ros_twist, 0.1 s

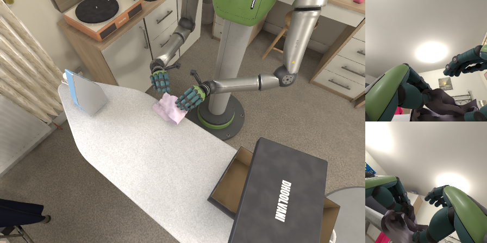R 531 -95 929, 70 67 -24, 18 16 97, 75, tips 15 2 125, 21 91 125, 4 91 125, -13 92 122, -28 94 108. L 548 -28 933, 93 -35 -8, -20 -29 -94, 0, tips 14 -38 125, 20 -50 126, 4 -47 126, -13 -47 122, -28 -49 109. Camera 900 217 1588, -39 -25 -89, -51 86 -2

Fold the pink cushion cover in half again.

right_twist: {linear: {x: 0.005, y: 0.000, z: -0.010}, angular: {x: 0.00, y: 0.00, z: 0.00}}
right_gripper: {position: 0.066}
right_thumb: {thumb_x: 0.000, thumb_y: 0.000, thumb_z: 0.000}
right_index: {index_x: 0.000, index_y: 0.000, index_z: 0.000}
right_middle: {middle_x: 0.000, middle_y: 0.000, middle_z: 0.000}
right_ring: {ring_x: 0.000, ring_y: 0.000, ring_z: 0.000}
right_little: {little_x: 0.000, little_y: 0.000, little_z: 0.000}
left_twist: {linear: {x: 0.000, y: 0.000, z: 0.000}, angular: {x: 0.00, y: 0.00, z: 0.00}}
left_gripper: {position: 0.000}
left_thumb: {thumb_x: 0.000, thumb_y: 0.000, thumb_z: 0.000}
left_index: {index_x: 0.000, index_y: 0.000, index_z: 0.000}
left_middle: {middle_x: 0.000, middle_y: 0.000, middle_z: 0.000}
left_ring: {ring_x: 0.000, ring_y: 0.000, ring_z: 0.000}
left_little: {little_x: 0.000, little_y: 0.000, little_z: 0.000}
